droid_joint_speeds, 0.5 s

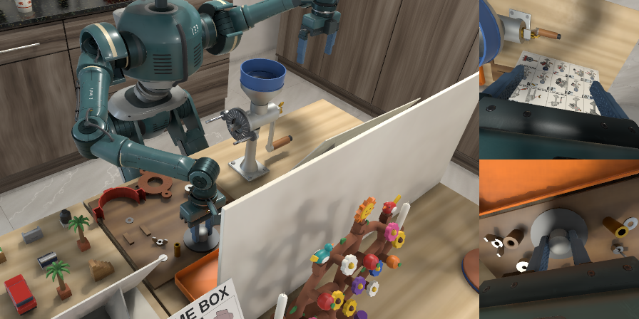R joints 73 33 -77 68 -105 89 34, 568 -227 812, -1 0 -100, 0 -100 0, 32. L joints 128 47 -97 88 116 -111 44, 440 265 1150, 0 0 -100, 0 100 0, 110. Torso joints 330. Base. Camera 1192 -697 1682, -58 54 -62, 64 77 7

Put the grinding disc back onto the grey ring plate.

[0.15, 0.11, 0.16, 0.19, 0.21, 0.19, 0.06, 1.00, 0.00, 0.00, 0.00, 0.00, 0.00, 0.00, 0.00, 0.00, 0.000, 0.000, 0.000, 0.000]
